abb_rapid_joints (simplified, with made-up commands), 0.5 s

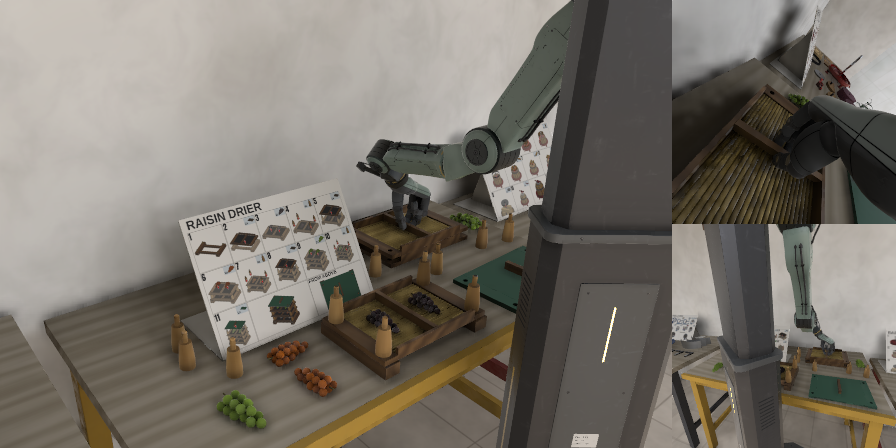R joints -40 24 56 -38 -82 97, 574 255 57, 0 -1 -100, 63 -78 0, 7, tips 20 41 148, 31 67 150, 8 67 150, -13 49 71. Torso joints 789. Base. Camera -1058 466 782, 91 0 -41, 0 -100 1
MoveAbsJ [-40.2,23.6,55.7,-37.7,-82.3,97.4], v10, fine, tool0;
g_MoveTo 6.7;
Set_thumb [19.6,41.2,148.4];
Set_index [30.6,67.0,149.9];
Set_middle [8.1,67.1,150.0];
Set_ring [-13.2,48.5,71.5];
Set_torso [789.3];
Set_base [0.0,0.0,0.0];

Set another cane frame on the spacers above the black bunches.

MoveAbsJ [-40.0,17.2,75.6,-37.3,-91.8,87.5], v200, fine, tool0;
g_MoveTo 0.0;
Set_thumb [21.6,58.6,142.5];
Set_index [29.0,58.6,146.9];
Set_middle [7.4,58.5,146.2];
Set_ring [-13.2,50.1,68.5];
Set_base [0.3,0.0,0.0];
